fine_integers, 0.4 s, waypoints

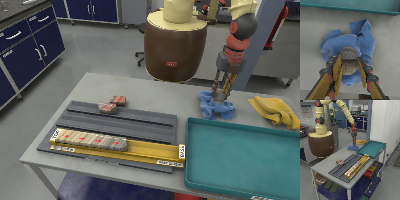R 470 219 92, 0 0 -100, 11 -99 0, 32. Base. Camera 1110 5 583, -74 -9 -67, -15 99 3
47040,21920,9194,-31351,-1786,-25,3152,0,0,0

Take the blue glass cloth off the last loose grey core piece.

47056,21981,12966,-31365,-1788,26,7,-2,-2,2
